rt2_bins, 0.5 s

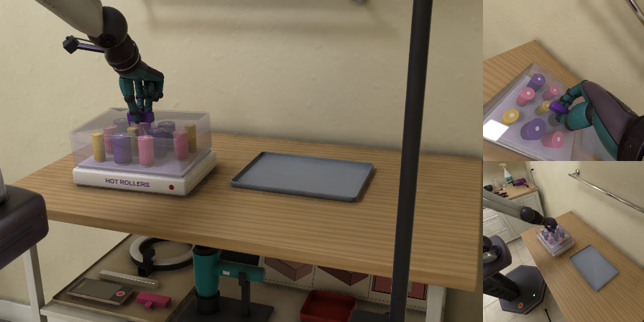R 480 -105 144, 5 -2 -100, 100 0 5, 10, tips 16 35 124, 23 60 125, 8 60 125, -10 43 56, -22 42 51. Base. Camera -653 -699 488, 90 29 -34, 30 -95 -2

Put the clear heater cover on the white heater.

0 130 128 129 128 129 130 255 128 128 128 128 128 128 128 128 128 128 128 128 128 128 128 128 128 128
